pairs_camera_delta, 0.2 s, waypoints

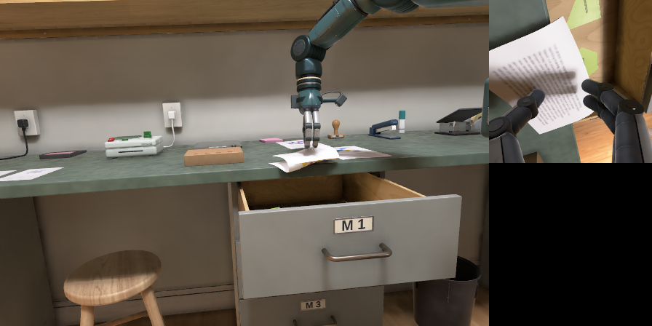R 160 -50 748, 1 100 -3, -3 -3 -100, 38, tips 0 -34 122, 10 18 123, -10 20 123. Camera 336, -5 -98 -18

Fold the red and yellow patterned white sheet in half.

position x=-3 y=+1 z=+7 rotation rx=+1.2 ry=-3.3 rz=-1.1 grip=+1 thumb thumb_x=+0 thumb_y=+0 thumb_z=+0 middle middle_x=+0 middle_y=+0 middle_z=+0
